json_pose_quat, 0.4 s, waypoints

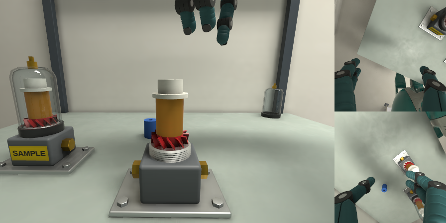R 373 -187 199, 0 1 -100, -50 87 1, 67, tips 0 -42 145, 12 41 146, -12 42 146. L 361 222 153, 0 0 -100, 0 -100 0, 126, tips 0 75 145, 12 -74 147, -12 -74 147. Base. Head -24 12. Camera 184 -38 135, 89 -40 -21, -41 -91 0
{"right": {"position": [0.373, -0.187, 0.199], "rotation": [0.002, -0.259, 0.966, 0.005], "gripper": 0.067, "thumb": [0.000, -0.042, 0.145], "index": [0.012, 0.041, 0.146], "middle": [-0.012, 0.042, 0.146]}, "left": {"position": [0.361, 0.222, 0.153], "rotation": [0.001, 1.000, 0.001, 0.000], "gripper": 0.126, "thumb": [0.000, 0.075, 0.145], "index": [0.012, -0.074, 0.147], "middle": [-0.012, -0.074, 0.147]}, "base": [0.000, 0.000, 0.000], "head": [-0.417, 0.211]}

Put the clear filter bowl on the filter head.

{"right": {"position": [0.433, -0.329, 0.184], "rotation": [0.003, -0.040, 0.999, 0.000], "gripper": 0.068, "thumb": [0.000, -0.043, 0.145], "middle": [-0.012, 0.043, 0.147]}}
